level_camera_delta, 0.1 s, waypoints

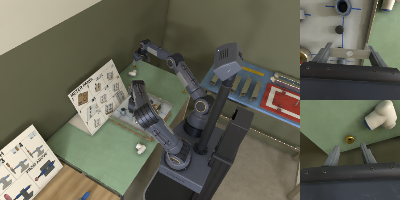R 17 1236 1656, -25 93 26, -73 0 -69, 50. L 27 1159 1037, 0 100 -1, -50 -1 -87, 85. Base. Camera 1296, 7 70 71, 99 -10 0

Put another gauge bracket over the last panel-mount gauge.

R500500500 L505496555500503501490 B500500500
